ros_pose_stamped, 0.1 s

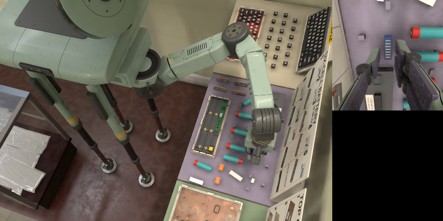R 671 -162 878, 0 0 -100, -100 0 0, 22. Camera 655 -615 1991, -26 41 -87, 94 32 -12
pose: {position: {x: 0.6710, y: -0.1618, z: 0.8776}, orientation: {x: 0.706, y: -0.708, z: -0.003, w: 0.000}}
gripper: {position: 0.0220}

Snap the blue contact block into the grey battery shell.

pose: {position: {x: 0.6709, y: -0.1629, z: 0.8706}, orientation: {x: 0.706, y: -0.708, z: -0.002, w: -0.001}}
